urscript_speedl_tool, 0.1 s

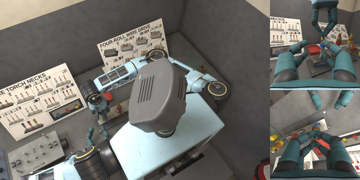R -183 915 417, 6 100 8, -99 6 -9, 0, tips 18 -4 130, 19 6 130, -19 4 131, -19 -5 131. L -208 958 330, -12 -19 98, 99 -1 12, 38, tips 19 27 131, 19 -27 131, -19 -27 131, -19 27 131. Base. Camera 1079, -2 86 50, 100 2 0

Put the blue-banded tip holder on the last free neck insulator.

speedl(in_tool([0.000, 0.000, 0.000, 0.00, 0.00, 0.00]), a=5) # right
rq_move(255) # right
set_thumb([0.000, 0.000, 0.000]) # right
set_index([0.000, 0.000, 0.000]) # right
set_middle([0.000, 0.000, 0.000]) # right
set_ring([0.000, 0.000, 0.000]) # right
speedl(in_tool([-0.013, 0.045, 0.024, -0.03, 0.00, 0.02]), a=5) # left
rq_move(168) # left
set_thumb([0.000, 0.000, 0.000]) # left
set_index([0.000, 0.000, 0.000]) # left
set_middle([0.000, 0.000, 0.000]) # left
set_ring([0.000, 0.000, 0.000]) # left
set_base([0.000, 0.000, 0.00])
